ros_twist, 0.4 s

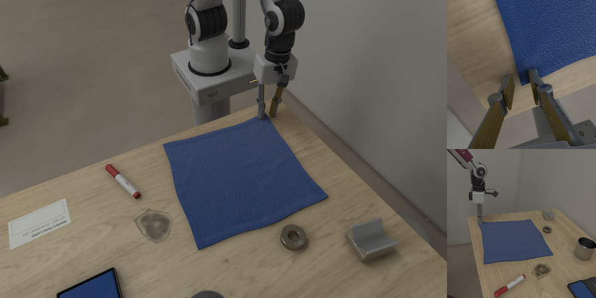R 394 17 920, -1 -6 -100, -19 -98 6, 26. Camera 932 -378 1492, -61 28 -74, 45 89 -3

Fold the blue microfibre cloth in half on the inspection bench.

twist: {linear: {x: -0.003, y: -0.017, z: 0.008}, angular: {x: 0.01, y: -0.01, z: -0.01}}
gripper: {position: 0.000}
